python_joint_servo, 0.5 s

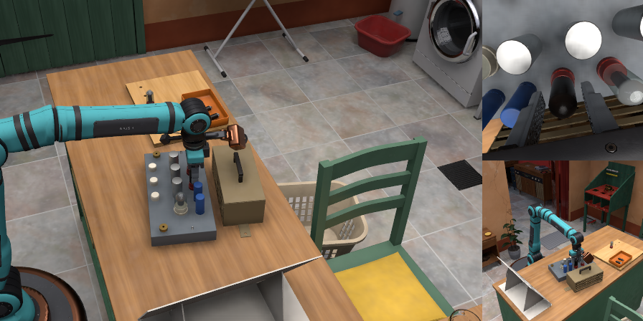R joints 16 4 94 0 81 11, 677 -179 105, 0 0 -100, 45 89 0, 43. Base. Camera -6 -1228 1312, 47 57 -67, 80 -60 5
arm.servo_j([0.283, 0.075, 1.647, 0.001, 1.416, 0.186])
arm.gripper.move(0.043)
base.move(0.000, 0.000, 0.000)

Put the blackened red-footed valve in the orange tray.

arm.servo_j([0.284, 0.075, 1.643, 0.001, 1.421, 0.176])
arm.gripper.move(0.015)
